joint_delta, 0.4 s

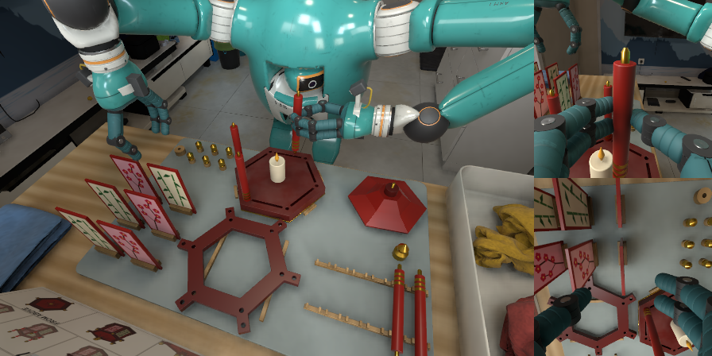R joints 127 63 -72 84 106 -104 -127, 552 -177 1020, 0 0 -100, -100 0 0, 60, tips 0 -39 145, 12 38 147, -12 38 147. L joints 123 97 -112 133 -156 -35 -35, 380 75 994, 0 -99 -12, -100 0 -1, 11, tips 0 14 144, 12 -14 146, -12 -14 146. Torso joints 370. Base. Camera 848 190 1340, -62 -27 -74, -33 94 -7

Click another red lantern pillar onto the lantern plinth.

R503500501499501498500501t500500500i500500500m500500500 L477357514518560537401489t500475487i500520491m500520491 T498 B500500500
